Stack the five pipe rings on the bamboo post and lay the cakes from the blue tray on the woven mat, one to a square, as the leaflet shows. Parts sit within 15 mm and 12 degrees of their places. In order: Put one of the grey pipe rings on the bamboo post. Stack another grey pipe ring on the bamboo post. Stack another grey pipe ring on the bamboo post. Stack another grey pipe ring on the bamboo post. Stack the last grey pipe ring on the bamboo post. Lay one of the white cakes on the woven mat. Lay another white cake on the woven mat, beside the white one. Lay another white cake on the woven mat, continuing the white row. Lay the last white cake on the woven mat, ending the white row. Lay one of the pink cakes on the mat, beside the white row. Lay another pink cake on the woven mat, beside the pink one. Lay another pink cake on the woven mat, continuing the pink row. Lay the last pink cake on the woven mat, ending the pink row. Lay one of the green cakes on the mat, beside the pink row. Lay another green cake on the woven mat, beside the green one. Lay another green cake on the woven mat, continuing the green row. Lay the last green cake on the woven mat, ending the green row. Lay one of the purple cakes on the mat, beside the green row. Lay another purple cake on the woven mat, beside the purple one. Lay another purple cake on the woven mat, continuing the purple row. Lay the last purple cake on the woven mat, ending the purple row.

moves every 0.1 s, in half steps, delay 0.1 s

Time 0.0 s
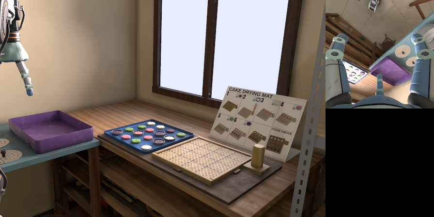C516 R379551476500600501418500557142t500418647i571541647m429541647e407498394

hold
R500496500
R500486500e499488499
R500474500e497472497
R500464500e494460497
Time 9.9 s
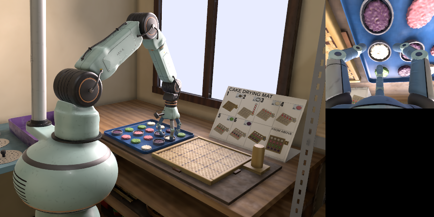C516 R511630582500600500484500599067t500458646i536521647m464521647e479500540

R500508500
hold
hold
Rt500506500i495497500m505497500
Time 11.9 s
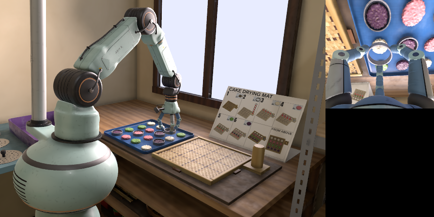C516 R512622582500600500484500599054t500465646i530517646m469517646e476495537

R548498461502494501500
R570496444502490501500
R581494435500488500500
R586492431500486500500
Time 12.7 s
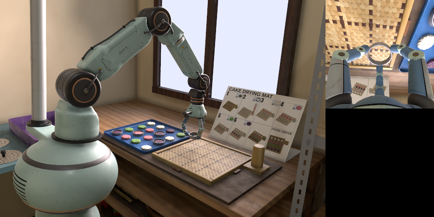C516 R545617555500600500464500593054t500465646i530517646m469517646e492495520

R583470432500480500500
R582468434500478500500
R582466434499478497500
R582466434499480497500
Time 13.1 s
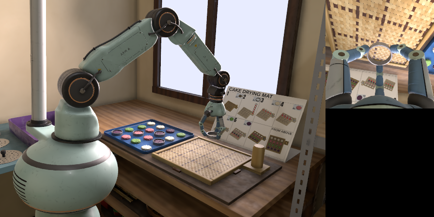C516 R563610540500600500449499586054t500465646i530517646m469517646e499497511

R582470434500482500500
R585474432500482500500
R586480431501482498500
R585488432501484498500
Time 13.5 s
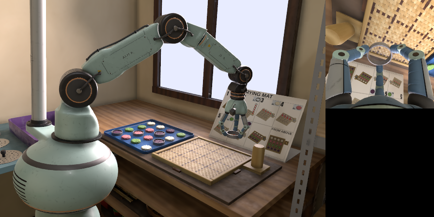C516 R579604527499600500439499579054t500465646i530517646m469517646e505502505

R582498434498488499500
R576504440498490499500
R554506457501492498500
R533504472501496498500
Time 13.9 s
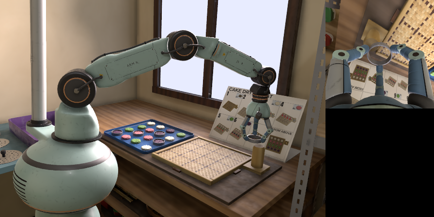C516 R597604512499600500432499573054t500465646i530517646m469517646e515518496

R516500487
hold
hold
Ri489493497m512495497
R500502500
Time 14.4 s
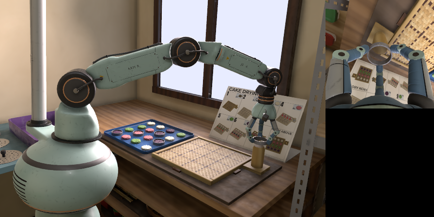C516 R599604510500600500431500573054t500465646i530517646m469517646e517520495

R497510497
R495520491
R496520494
R499522497
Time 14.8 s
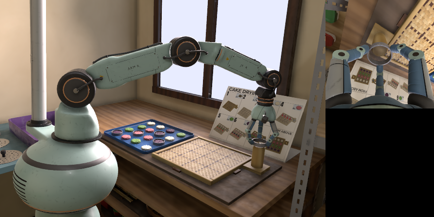C516 R599606509500600500431500573054t500465646i531517647m470518646e517520495

R500532500
R500546500
R500552500
R500554500
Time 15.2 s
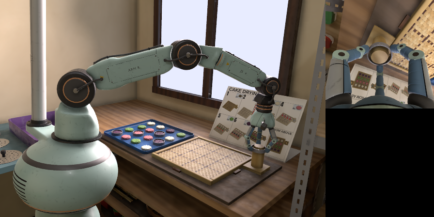C516 R599615509500600500431500573054t500465646i531517647m470518646e518525495

R499552502i488494496m511494497
R499550502
R500540500
R498528499
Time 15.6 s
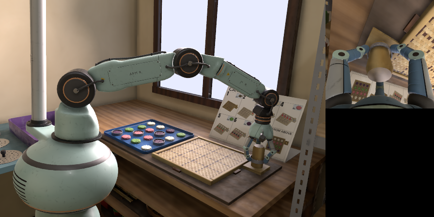C516 R598626509500600500431500573054t500465646i530517647m469518646e520532495

R500516500
R500510500t500506499i491496498m509495498
Rt500502499i497498499m503498499
Rt500499500i501500500m499500500
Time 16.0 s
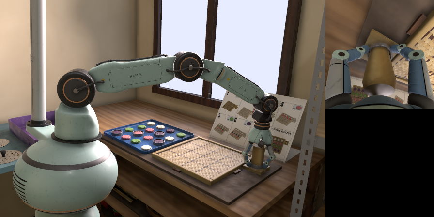C516 R598629509500600500431500573055t500465646i530518647m469518647e520533496

Rt500497500i503501500m497502500
Rt500495500i504502500m496503500
Rt500493500i506503500m495503500
Rt500496500i504503500m497502500
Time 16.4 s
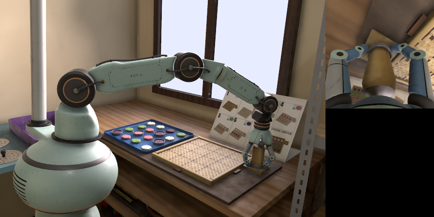C516 R598629509500600500431500573064t500460646i534519647m465520647e520533496

hold
Ri500501500
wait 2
R500486500
R500470500
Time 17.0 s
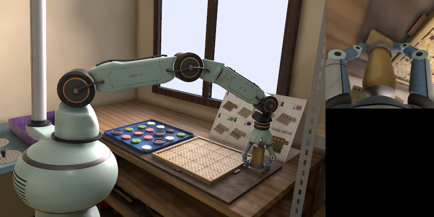C516 R598629509500600500431500573068t500458646i536521647m464521647e520532495

R500444500
R500420500
R495404502
R484404509
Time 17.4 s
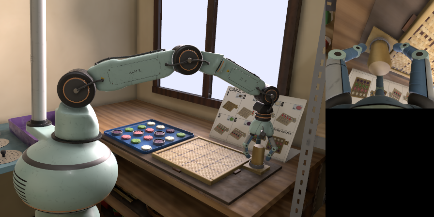C516 R598615509500600500431500573068t500458646i536521647m464521647e517522495

R455434527499498502500
R427468544499496502500
R413490552500494500500
R407500556500490500500
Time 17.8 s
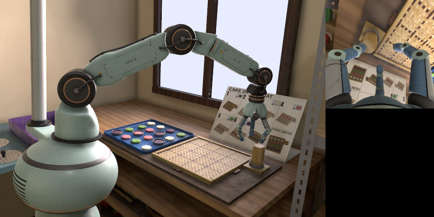C516 R589603515500600500430500572068t500458646i536521647m464521647e511508498

R408508554499486502500
R410512555499486502500
R410516553499484502500
R410518553499482502500
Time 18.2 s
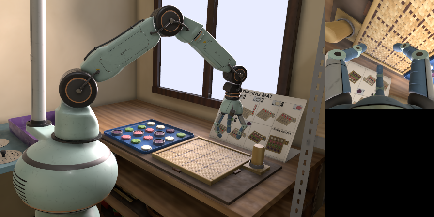C516 R569605527501600500424500565068t500458646i536521647m464521647e500495504

R412518553502480501500
R412518553502480501500
R411520551499480502500
R410522553499478502500
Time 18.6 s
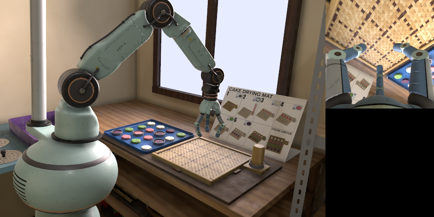C516 R547609540500600500414500551068t500458646i536521647m464521647e489487513

R412520553500478500500
R410522553500480500500
R410520553501480503500
R410520553501480503500
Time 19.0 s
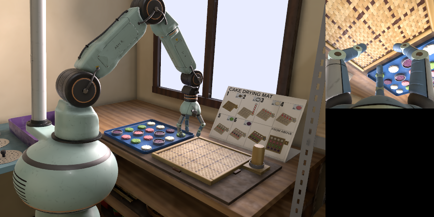C516 R527614552501600500407501537068t500458646i536521647m464521647e482485520

R413524552500484500500
R413528552500486500500
R418530549501486503500
R427528542501488503500
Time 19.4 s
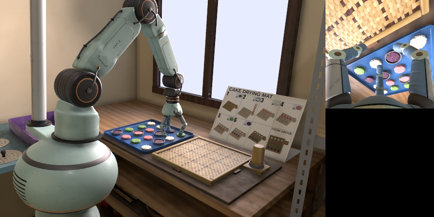C516 R508620564501600500403501525068t500458646i536521647m464521647e475486529

R447522531500492500500
R469516518500496500500
R486508509
R497502503
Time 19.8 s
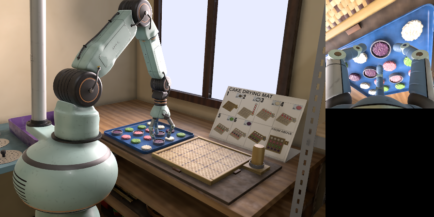C516 R498624569500600499402500520068t500458646i536521647m464521647e472488533

hold
hold
R500522500
R500540500
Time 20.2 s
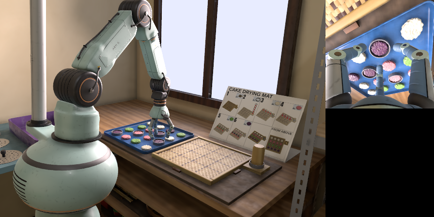C516 R497626570500600500402500520068t500458646i536521647m464521647e472489534

R502536501
R500520500
R499510497
hold
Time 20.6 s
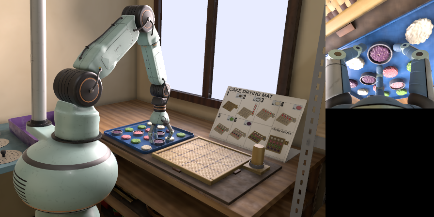C516 R498632570500600500402500520068t500458646i536521647m464521647e474493537

R500500500
Rt500505501i495497500m505497500
Rt500511501i490494500m510494500
Rt500511500i490494500m510494500
Rt500513500i490494500m511494500
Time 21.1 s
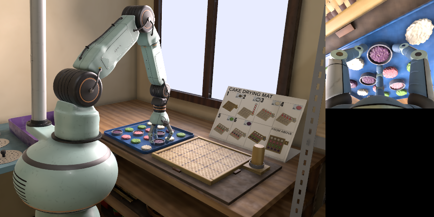C516 R498632570500600500402500520059t500463647i533519647m467519647e474493537

Rt500503499i497498499m503498499
Rt500506498i492495497m508495497
R500502500t500509496i487492495m512492495
Ri488492495
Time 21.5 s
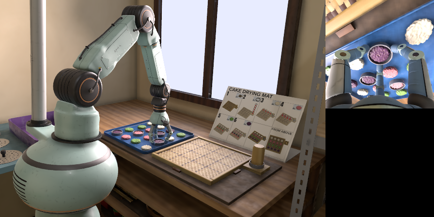C516 R498632570500600500402500520055t500465647i531518647m469518647e474493537

R500498500m512493496
R500484500i489493496
R500470500m511494496
R500456500
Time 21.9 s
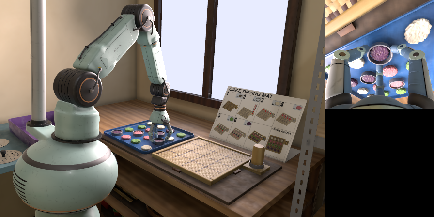C516 R498628570500600500402500520054t500465647i530518646m470517647e473490535

R500452500
R500468500
R500490500
hold
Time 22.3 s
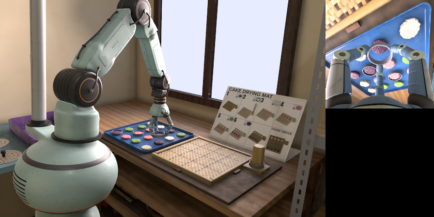C516 R497622569500600500402500520054t500466647i530518646m470517646e471486532

hold
R511500494
R526500484
R550498472500502500500
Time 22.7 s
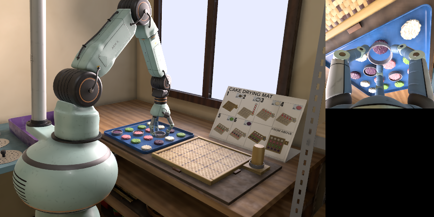C516 R500622568500600500402500520054t500466647i530518646m470517646e472486531

R570498459500504500500
R582496451500504500500
R588496447500506500500
R590492445500506500500
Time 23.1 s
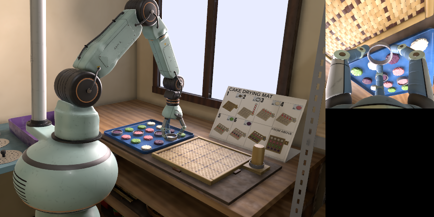C516 R517621558500600500403500523054t500466647i530518646m470517646e481487525

R590490445500506500500
R590486447501508498500
R587482448499508497500
R588478447498508499500
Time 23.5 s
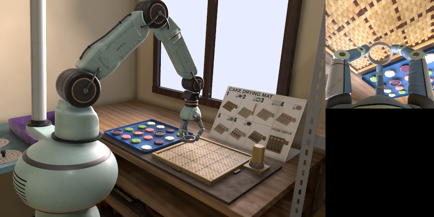C516 R535618547499600501404499528054t500466647i530518646m470517646e487489518

R588474447500508500500
R586472450501508498500
R586470450499508497500
R584470450498508499500
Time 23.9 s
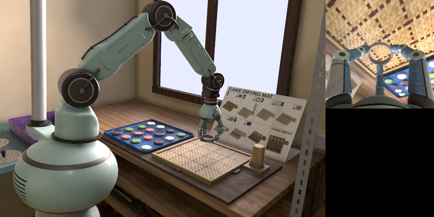C516 R556611534500600500406500534054t500466647i530518646m470517646e496492509

R586470450500508500500
R587474448500508500500
R587478448501508498500
R590486447501506498500
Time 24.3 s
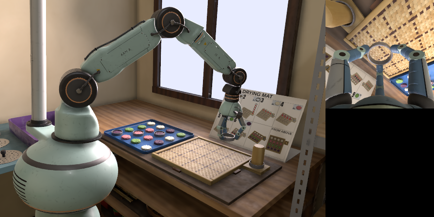C516 R573606524499600500408499539054t500466647i530518646m470517646e502497504

R590492447498506499500
R584500450498504499500
R575504457501504498500
R556506466
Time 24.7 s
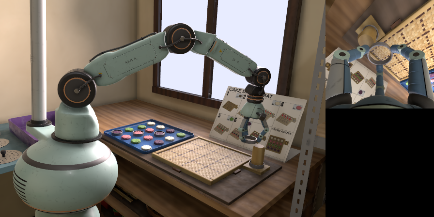C516 R594604512499600500410499543054t500466647i530518646m470517646e514514496

R534504479
R514502491
Rm512495497
hold
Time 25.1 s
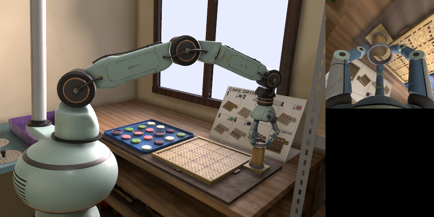C516 R598605509500600500410500544054t500466647i530518646m470517646e516519495

hold
R502514501
R502530501
R500546500
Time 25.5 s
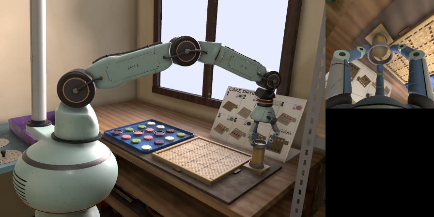C516 R598607509500600500410500544054t500466647i531518646m470518646e516520495

R500556500
R500562500
R500558500
R500544500
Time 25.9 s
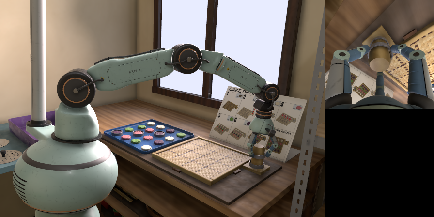C516 R599621509500600500410500544054t500466647i531518646m470518646e519528495

R498530499
R498518499
R500510500t500507498i491495498m508495498
R500504500t500502499i497498499m503498499
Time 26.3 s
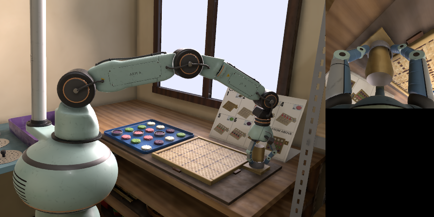C516 R598625509500600500410500544054t500466647i531518646m470518647e519530495

R500504500t500499500i501500500m499500500
Rt500497500i503501500m497502500
Rt500495500i504502500m496503500
Rt500492500i506503500m494503500
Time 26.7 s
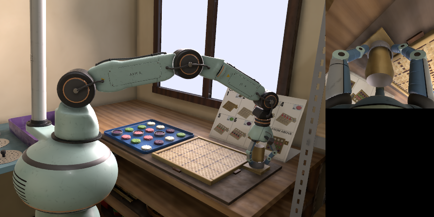C516 R599626509500600500410500544059t500464647i533519646m468519647e519530495

Rt500495500i503502500m496502500
Rm498500500
hold
hold
R500486500
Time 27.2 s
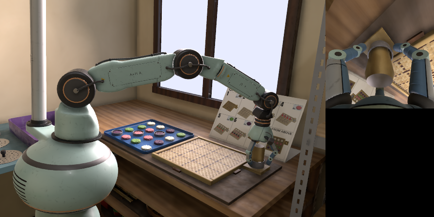C516 R599626509500600500410500544068t500458647i536521646m464521647e519530495

R500470500
R500442500
R499420502
R487412512
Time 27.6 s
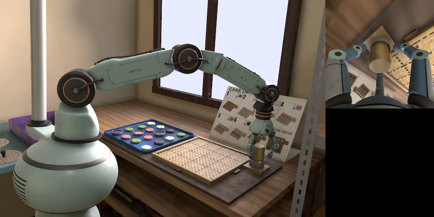C516 R598614509500600500410500544068t500458647i536521646m464521647e517523495

R470420527
R447450548
R428484562499502502500
R421500570
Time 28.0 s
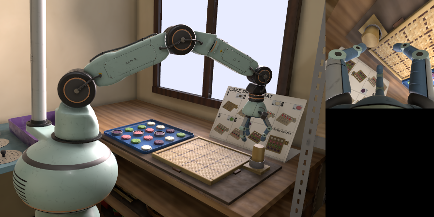C516 R588603519500600500410500544068t500458647i536521646m464521647e510507500

R420504572
R421508570
R421512570499502502500
R421514570
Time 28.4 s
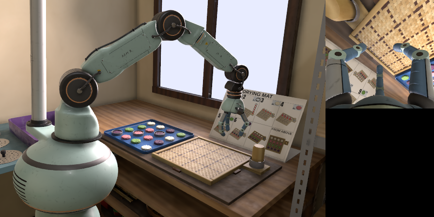C516 R570605534500600500411500545068t500458647i536521646m464521647e501497508

R423516571500502500500
R423516569500504500500
R422518568
R422518568502502501500
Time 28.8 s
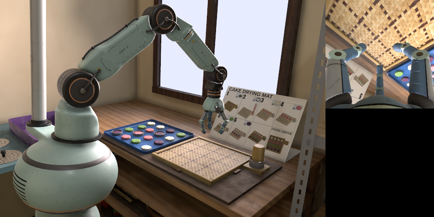C516 R553608550501600500412501547068t500458647i536521646m464521647e493493516

R423518569502502501500
R421516570499504502500
R421516570
R423518569502502501500
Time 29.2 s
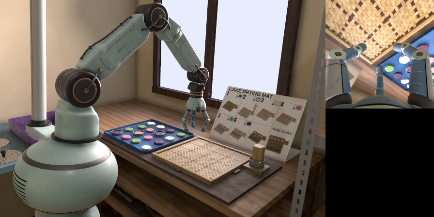C516 R535612565500600499413501549068t500458647i536521646m464521647e486492525

R423518571502502501500
R422518568
R421518570500502500500
R423520569
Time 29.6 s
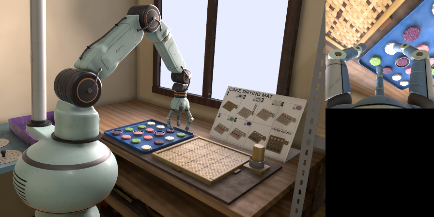C516 R520616579500600500413500550068t500458647i536521646m464521647e480493531

R424524567502502501500
R428528562501502503500
R437528557
R456524541500502500500
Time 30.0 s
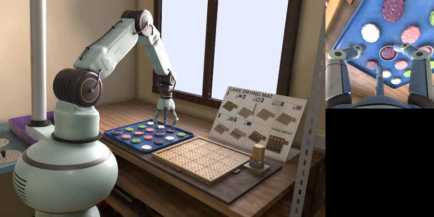C516 R502622595500600500414500551068t500458647i536521646m464521647e471498543

R473516526
R487508510
hold
hold
